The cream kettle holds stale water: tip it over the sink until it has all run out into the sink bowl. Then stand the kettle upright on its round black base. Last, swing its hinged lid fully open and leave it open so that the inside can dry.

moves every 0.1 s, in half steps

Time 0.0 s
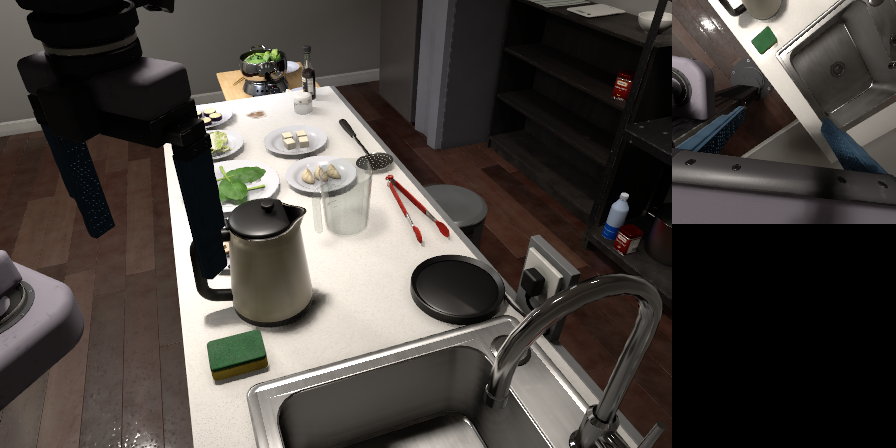C536 R457572344500600500589500455128e390528371

hold
R500494500
R500480500e500482500
R500464500e500464500
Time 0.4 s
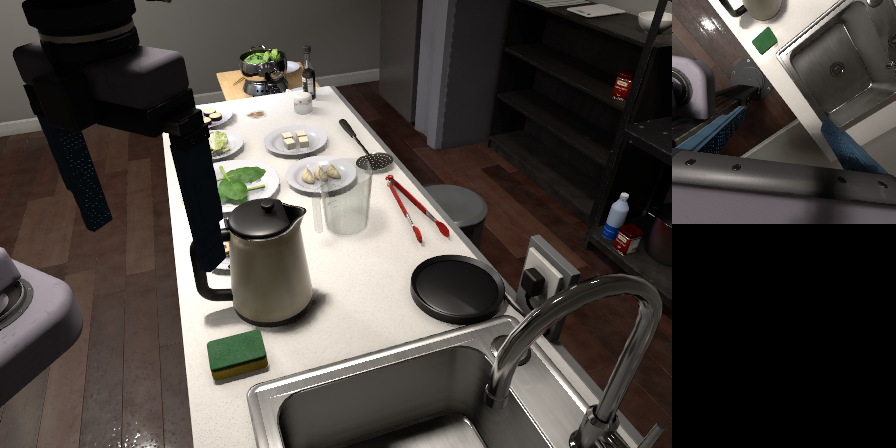C536 R457569344500600500589500455128e391526371

R500454500e500456500
R500452500e502458499
R500458500e500458500
R500470500e497458502
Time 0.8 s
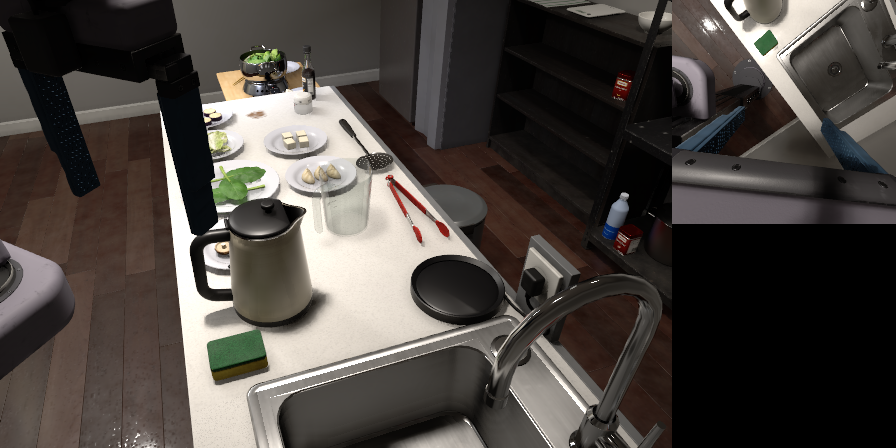C536 R457560344500600500589500455128e391517371

R500486500e497474502
hold
hold
hold
hold
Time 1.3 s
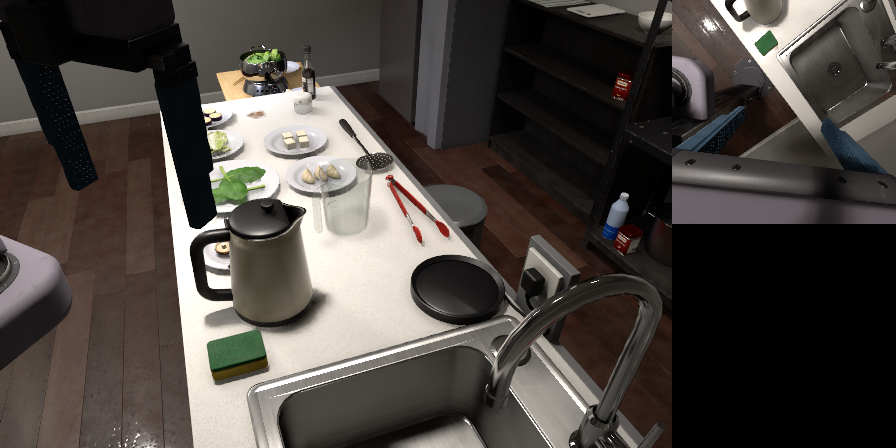C536 R456559344500600500589500455128e390514372

R499522513503494498493
R494548528508486497481
R490570543512478497500
R490586554516474495486
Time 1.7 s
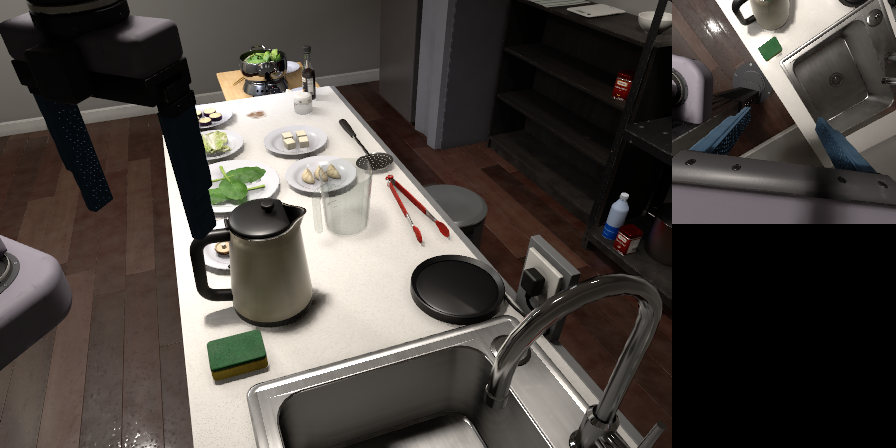C536 R455568349501600505593501463109e385513374

R489596560518472495500
R486598562518470495488
R484598563518470498500
R483600564518472498489
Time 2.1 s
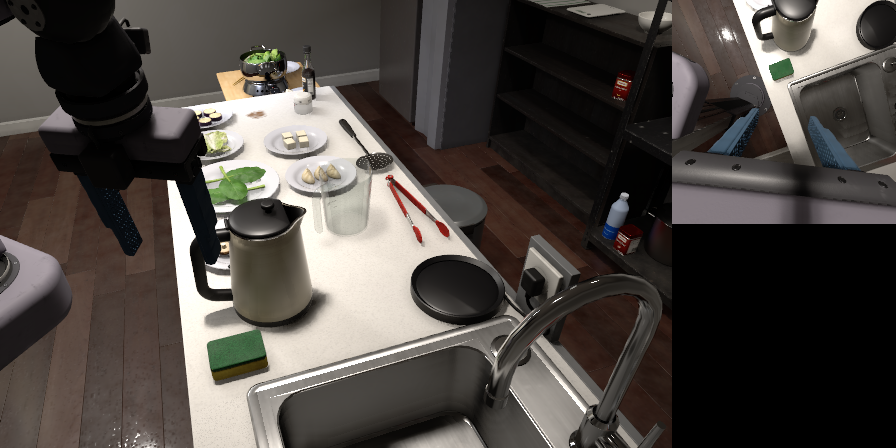C536 R453590363501598519599501485083e381512376

R485600568516474499500
R484598570516476499492
R480594571514478500500
R475594571513480501493
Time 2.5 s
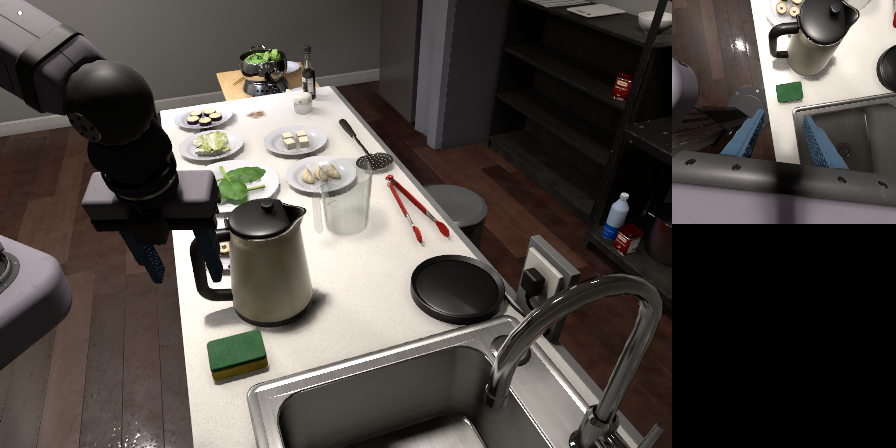C536 R449612378497595530600502504064e384512376

R475588574511484502500
R474584577508486502495
R475578574508486502500
R476570566508488502500
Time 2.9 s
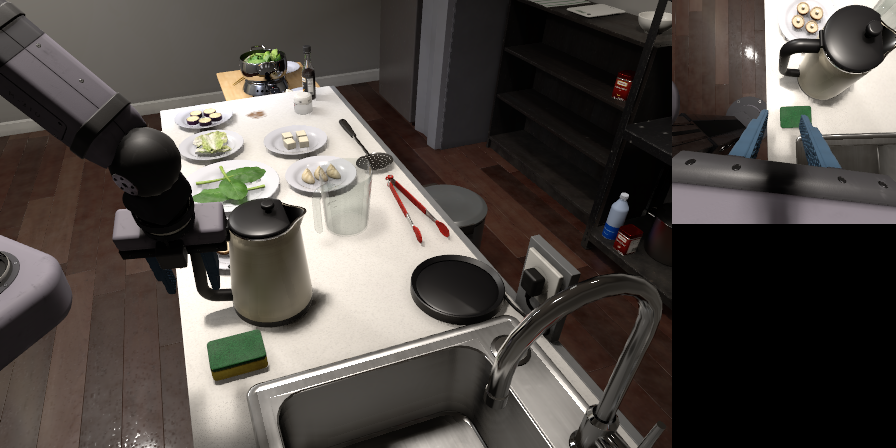C536 R443630394491593536599503516052e393514376

R481556551506492501500
R487540538504496499500
R493522522
R497506507502500499503
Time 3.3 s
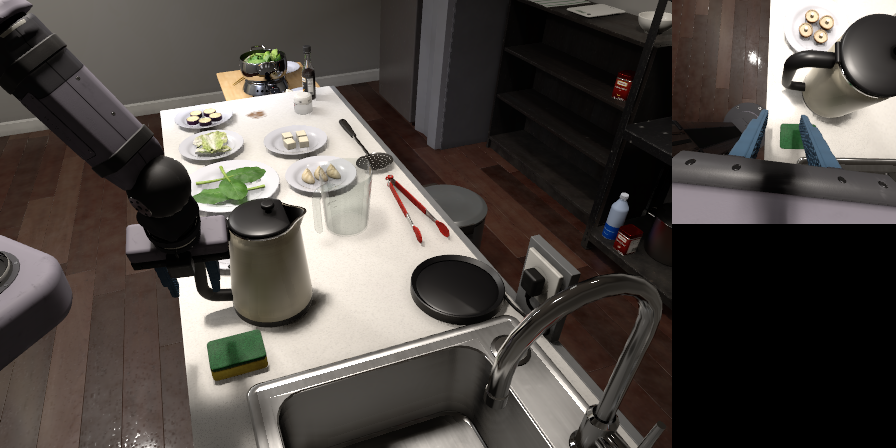C536 R440640403489592539598503520052e399516378

hold
hold
hold
R500500500500500500494
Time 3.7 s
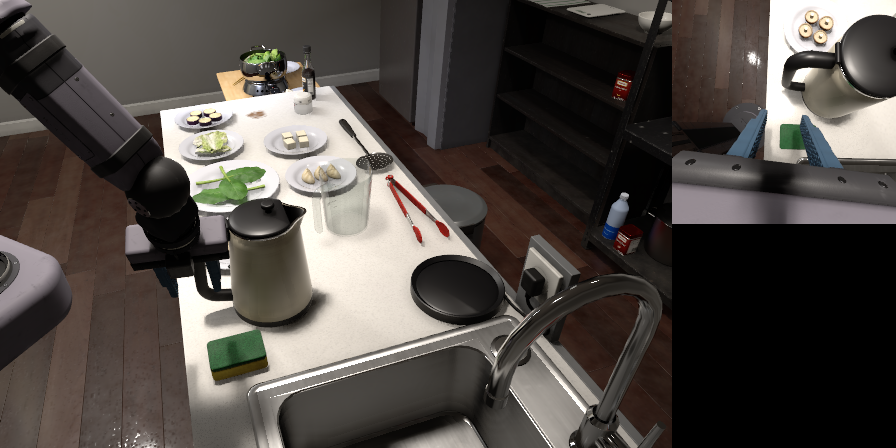C536 R440640403489591539598503520055e399516378

hold
hold
hold
R498516523
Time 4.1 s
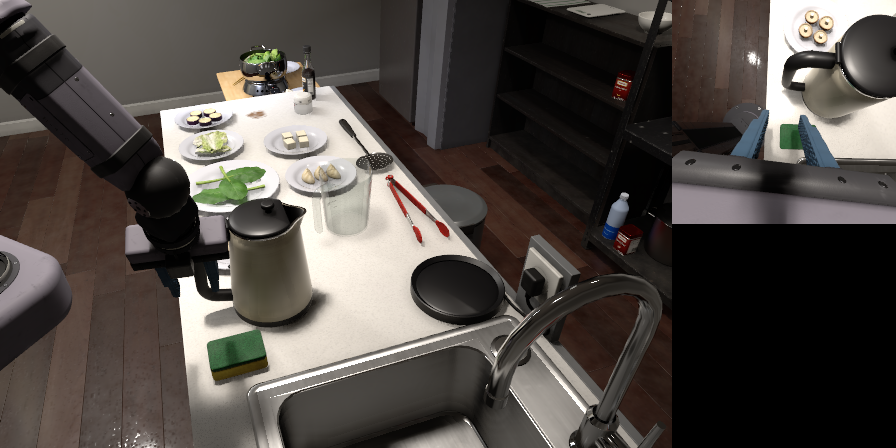C536 R440640404489591539598503520049e399516378

R494534545
R489546563
R487550571500500500503
R485548568
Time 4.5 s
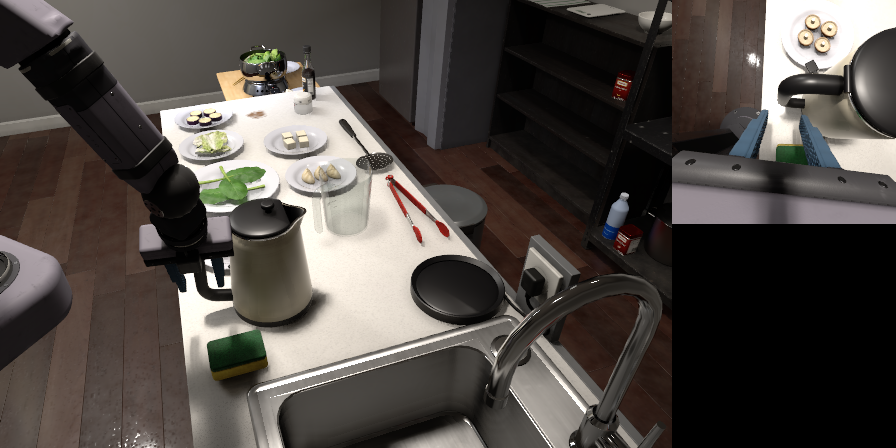C536 R437650417489592538598504521052e405519383

R483542561500500500494
R485532550
R488524537502500499500
R492514520
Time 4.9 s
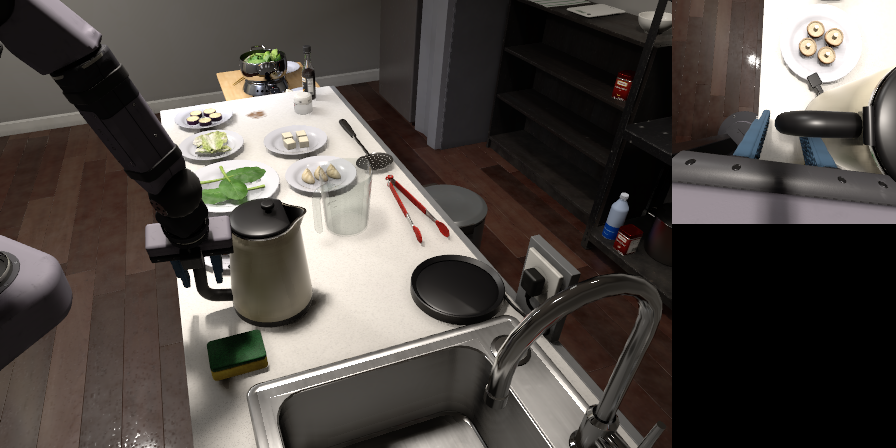C536 R434657427488592538598504521046e411523390

hold
R500500500
R502500499500500500460
R500500500500500500460
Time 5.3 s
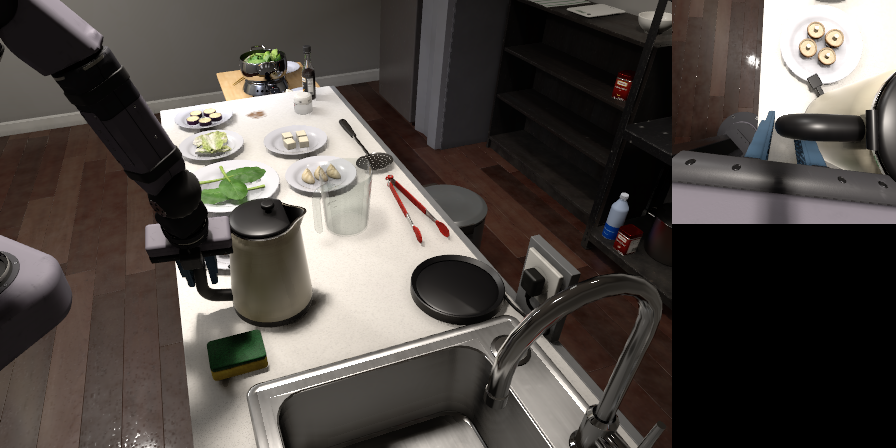C536 R434657427488592539598504521023e411523391

R500500500500500500471
hold
hold
hold
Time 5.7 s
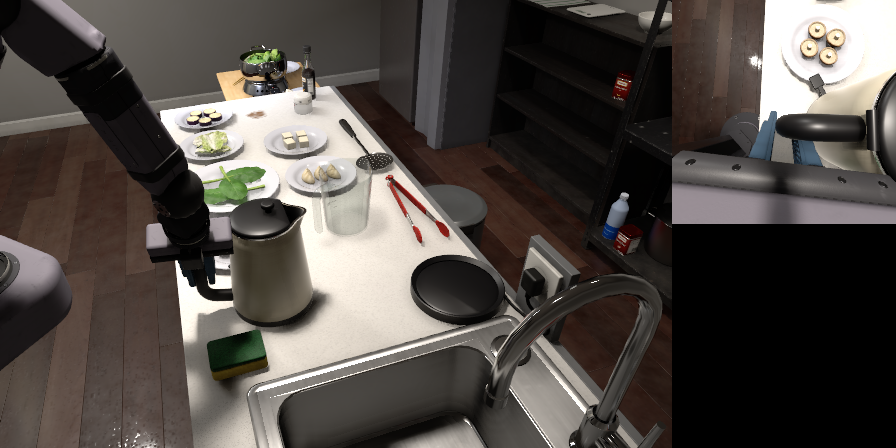C536 R434657427487591538598505521023e412523391

R504478499
R504456499501500494500
R507432503
R505414504506500487500
